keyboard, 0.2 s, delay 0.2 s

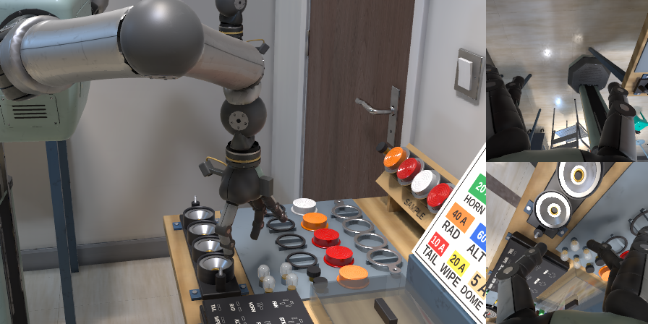R 3 556 1029, 0 100 0, 56 0 83, 62, tips 0 -41 145, 23 101 131, 0 38 147, -23 101 131. L -28 451 1604, 0 100 0, 11 0 -99, 126, tips 0 76 145, 23 -100 131, 0 -74 147, -23 -100 131. Base. Camera 646, 0 37 93, 100 -1 0

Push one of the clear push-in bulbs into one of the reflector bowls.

R> d7 f16 e1 x25 thumb 0 -3 -1 index 0 -2 1 middle 0 0 -1 ring 0 -1 1
